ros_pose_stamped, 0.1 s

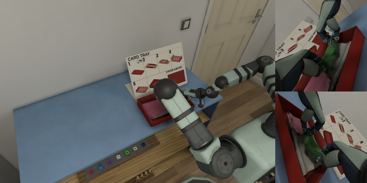R 513 -24 54, 22 11 -97, 87 44 25, 0, tips 14 37 102, 18 50 105, 3 48 105, -11 44 102. L 512 73 53, 24 -13 -96, -85 46 -27, 0, tips 14 -36 102, 17 -48 105, 3 -48 104, -10 -43 102. Base. Camera -58 579 911, 63 -31 -71, -44 -90 0
right_pose: {position: {x: 0.5126, y: -0.0237, z: 0.0536}, orientation: {x: 0.521, y: 0.845, z: 0.107, w: 0.065}}
right_gripper: {position: 0.0000}
right_thumb: {thumb_x: 0.0137, thumb_y: 0.0366, thumb_z: 0.1022}
right_index: {index_x: 0.0184, index_y: 0.0495, index_z: 0.1049}
right_middle: {middle_x: 0.0033, middle_y: 0.0477, middle_z: 0.1047}
right_ring: {ring_x: -0.0106, ring_y: 0.0439, ring_z: 0.1024}
left_pose: {position: {x: 0.5124, y: 0.0729, z: 0.0530}, orientation: {x: -0.508, y: 0.850, z: -0.116, w: 0.071}}
left_gripper: {position: 0.0000}
left_thumb: {thumb_x: 0.0139, thumb_y: -0.0361, thumb_z: 0.1022}
left_index: {index_x: 0.0174, index_y: -0.0480, index_z: 0.1053}
left_middle: {middle_x: 0.0033, middle_y: -0.0483, middle_z: 0.1044}
left_ring: {ring_x: -0.0102, ring_y: -0.0431, ring_z: 0.1021}
base: {forward: 0.0000, left: 0.0000, turn_left: 0.000}

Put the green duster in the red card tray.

right_pose: {position: {x: 0.5112, y: -0.0239, z: 0.0472}, orientation: {x: 0.522, y: 0.846, z: 0.095, w: 0.058}}
right_thumb: {thumb_x: 0.0148, thumb_y: 0.0482, thumb_z: 0.0969}
right_index: {index_x: 0.0173, index_y: 0.0393, index_z: 0.1009}
right_middle: {middle_x: 0.0036, middle_y: 0.0434, middle_z: 0.1028}
right_ring: {ring_x: -0.0106, ring_y: 0.0438, ring_z: 0.1024}
left_pose: {position: {x: 0.5101, y: 0.0729, z: 0.0466}, orientation: {x: -0.510, y: 0.852, z: -0.102, w: 0.061}}
left_thumb: {thumb_x: 0.0150, thumb_y: -0.0485, thumb_z: 0.0967}
left_index: {index_x: 0.0168, index_y: -0.0364, index_z: 0.1004}
left_middle: {middle_x: 0.0036, middle_y: -0.0443, middle_z: 0.1026}
left_ring: {ring_x: -0.0102, ring_y: -0.0435, ring_z: 0.1021}
base: {forward: 0.0000, left: 0.0001, turn_left: 0.000}
